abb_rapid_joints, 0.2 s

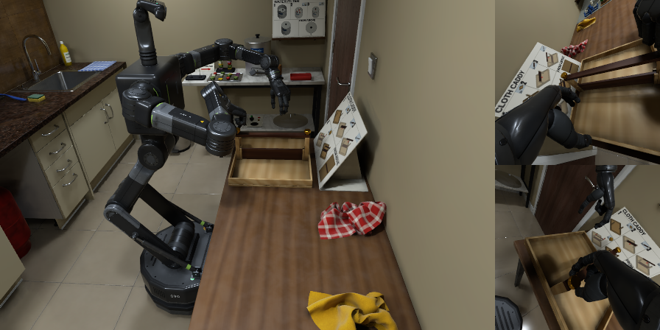R joints 76 19 -83 130 44 -90 73, 321 50 165, 0 1 -100, 84 54 0, 3, tips 1 35 124, 29 62 126, 6 44 70, -10 42 62, -22 41 56. L joints 96 57 -98 97 106 -51 -22, 499 215 189, 0 0 -100, -54 84 0, 69, tips 15 -5 125, 24 -89 125, 6 -89 125, -10 -41 66, -22 -39 60. Torso joints 330. Base. Camera 540 -1289 833, -11 84 -54, 99 11 -4
T_ROB_R: MoveAbsJ [75.9,19.0,-83.5,130.0,44.0,-89.8,73.3], vmax, fine, tool0;
T_ROB_R: g_MoveTo 3.2;
T_ROB_R: Set_thumb [0.5,35.0,124.0];
T_ROB_R: Set_index [28.8,62.0,125.6];
T_ROB_R: Set_middle [6.4,44.5,69.6];
T_ROB_R: Set_ring [-10.0,41.6,62.5];
T_ROB_R: Set_little [-21.6,40.8,56.2];
T_ROB_L: MoveAbsJ [96.0,57.1,-97.7,97.1,105.7,-51.3,-22.5], vmax, fine, tool0;
T_ROB_L: g_MoveTo 69.3;
T_ROB_L: Set_thumb [15.0,-4.8,124.8];
T_ROB_L: Set_index [23.9,-89.1,125.3];
T_ROB_L: Set_middle [6.1,-89.1,125.4];
T_ROB_L: Set_ring [-9.8,-40.5,65.9];
T_ROB_L: Set_little [-21.5,-39.1,59.7];
Set_torso [330.2];
Set_base [0.0,0.0,0.0];

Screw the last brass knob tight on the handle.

T_ROB_R: g_MoveTo 0.0;
T_ROB_R: Set_thumb [11.5,39.0,123.0];
T_ROB_R: Set_index [21.8,56.0,122.6];
T_ROB_R: Set_middle [6.4,44.5,68.9];
T_ROB_R: Set_ring [-10.0,41.6,62.6];
T_ROB_R: Set_little [-21.4,40.8,56.2];
T_ROB_L: Set_thumb [15.1,-5.2,124.8];
T_ROB_L: Set_index [23.9,-88.8,125.3];
T_ROB_L: Set_middle [6.0,-88.6,125.4];
T_ROB_L: Set_ring [-9.8,-40.6,65.4];
T_ROB_L: Set_little [-21.3,-39.6,59.1];
Set_base [-0.1,-0.1,0.0];
